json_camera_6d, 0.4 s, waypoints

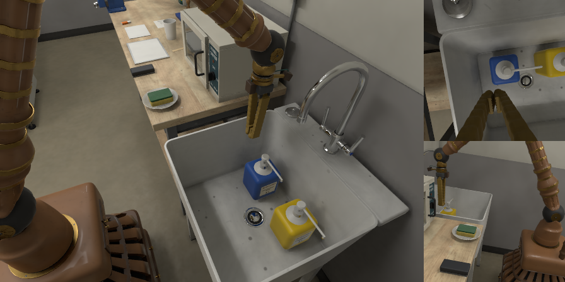R 151 -37 918, -1 69 73, 39 67 -63, 0. Camera 1531, -1 -69 -72
{"arm": {"position": [0.151, -0.037, 0.918], "rotation": [0.921, -0.279, 0.272, 0.389, 0.672, -0.630], "gripper": 0.000}}

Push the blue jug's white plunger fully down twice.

{"arm": {"position": [0.203, 0.016, 0.939], "rotation": [0.921, -0.287, 0.265, 0.390, 0.664, -0.638], "gripper": 0.000}}
